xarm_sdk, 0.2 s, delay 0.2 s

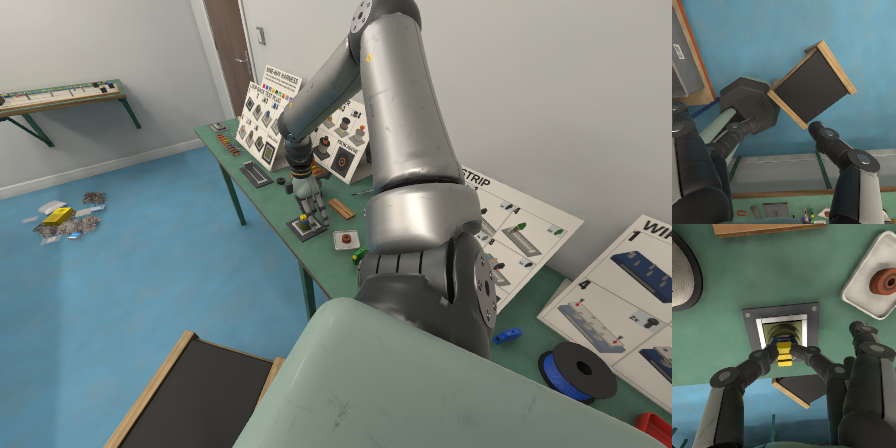R 456 -573 61, -3 1 -100, -90 44 3, 10, tips 0 -15 144, 23 79 145, 0 13 146, -23 80 144. L 454 149 214, 0 0 -100, 82 -57 0, 57, tips 0 38 145, 23 -102 130, 0 -36 146, -23 -99 133. Base. Head -63 43. Camera 92 -75 588, 33 -65 -69, -89 -46 0
right.set_servo_cartesian([455.7, -572.8, 61.2, 178.5, -0.2, -116.3])
right.set_gripper_position(66)
right.move_thumb(0.0, -14.6, 144.3)
right.move_index(23.0, 79.4, 144.7)
right.move_middle(0.0, 12.9, 145.5)
right.move_ring(-23.0, 80.4, 144.4)
left.set_servo_cartesian([454.4, 148.7, 213.6, -179.9, -0.1, 55.2])
left.set_gripper_position(381)
left.move_thumb(0.0, 38.1, 144.5)
left.move_index(23.0, -102.2, 129.6)
left.move_middle(0.0, -36.1, 146.2)
left.move_ring(-23.0, -98.7, 132.6)
base.move(0.0, 0.0, 0.0)
head.move(-62.7, 43.3)

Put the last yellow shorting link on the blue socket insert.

right.set_servo_cartesian([456.0, -571.8, 58.1, 178.5, -0.1, -116.3])
right.set_gripper_position(0)
right.move_thumb(0.0, -1.6, 138.8)
right.move_index(23.0, 78.4, 144.7)
right.move_middle(0.0, -6.1, 137.0)
right.move_ring(-23.0, 80.0, 144.6)
left.set_servo_cartesian([454.3, 148.8, 213.6, -179.9, -0.1, 55.2])
left.set_gripper_position(385)
left.move_thumb(0.0, 38.6, 144.4)
left.move_index(23.0, -102.2, 129.7)
left.move_middle(0.0, -36.5, 146.3)
left.move_ring(-23.0, -102.8, 128.6)
base.move(0.1, 0.0, 0.0)
